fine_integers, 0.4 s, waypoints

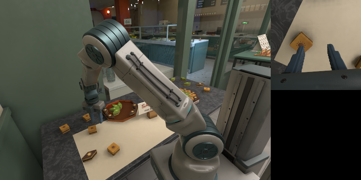R 367 -407 948, 0 0 -100, -79 61 0, 44. Base. Camera 331 231 1415, -27 -86 -44, -94 33 -6
36664,-40702,94779,-13891,28167,-38,4384,0,0,0

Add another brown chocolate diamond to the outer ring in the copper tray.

41847,-25691,92439,-12188,29019,-60,4384,6,1,1
